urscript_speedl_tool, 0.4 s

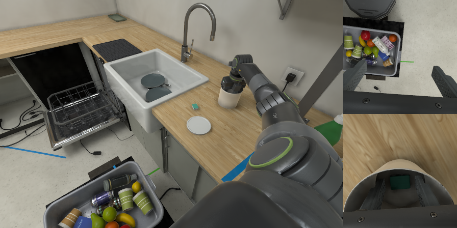R 305 537 690, -2 99 14, 99 0 17, 49. L -410 316 -69, 0 100 0, -80 0 -60, 110. Camera 575, 0 70 72, 100 0 0

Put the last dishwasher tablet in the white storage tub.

speedl(in_tool([0.004, 0.000, -0.041, 0.00, 0.00, 0.00]), a=5) # right
rq_move(143) # right
speedl(in_tool([0.000, 0.000, 0.000, 0.00, 0.00, 0.00]), a=5) # left
rq_move(0) # left
